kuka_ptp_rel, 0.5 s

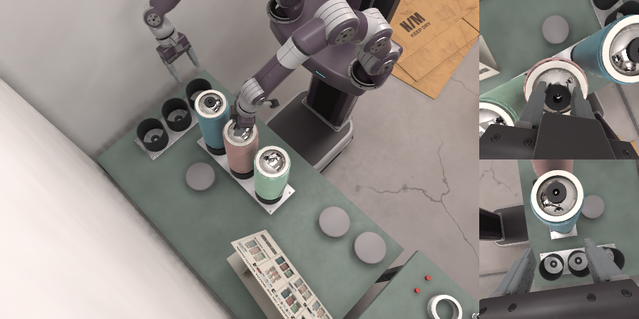R joints 20 35 -1 94 -154 -64 -124, 480 -245 438, -1 42 -91, 100 2 0, 72. L joints -20 26 13 97 10 31 -27, 492 12 401, 20 -16 -97, -63 -77 0, 39. Torso joints 742. Base. Camera 838 442 1574, -22 -27 -94, -72 70 -4

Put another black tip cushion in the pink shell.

L: PTP_REL {A1 -0.07, A2 0.99, A3 0.97, A4 0.10, A5 0.61, A6 -2.03, A7 -0.64}
L: GRIP(28.9)
